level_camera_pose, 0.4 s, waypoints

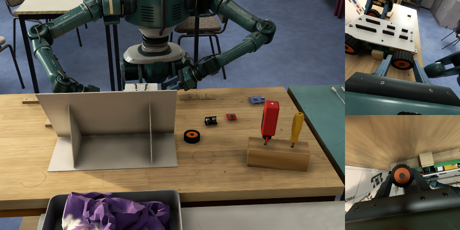R -222 789 1295, 88 47 4, -5 0 100, 56. L -29 792 1450, -88 46 -5, -6 0 100, 56. Base. Camera 844, 0 54 84, 100 0 0
R445697574588547504495500600056 L493698613412546495494500600056 B500500500

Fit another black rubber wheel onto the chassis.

R445697574588547504495500600047 L491698612412546495494500600046
